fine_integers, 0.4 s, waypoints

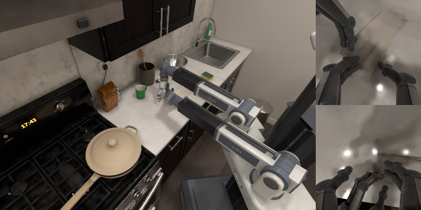R 439 -561 48, 2 23 -97, -72 -67 -17, 73, tips 0 -46 146, 12 44 146, -12 44 147. L 373 -533 27, -22 -61 -76, -94 33 0, 39, tips 0 29 145, 12 -27 147, -12 -28 147. Camera 610 447 952, -9 -71 -69, -99 11 2
43933,-56139,4833,-26875,11434,970,7298,0,-4603,14605,1151,4400,14642,-1152,4411,14670,37253,-53342,2692,14595,-20491,5299,3911,0,2869,14526,1152,-2716,14682,-1151,-2786,14668

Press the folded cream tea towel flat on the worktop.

43920,-55928,4675,-26873,11432,966,7258,0,-4628,14594,1151,4362,14641,-1152,4462,14666,37199,-53394,2252,14592,-20492,5298,3892,0,2844,14522,1151,-2731,14688,-1151,-2836,14635
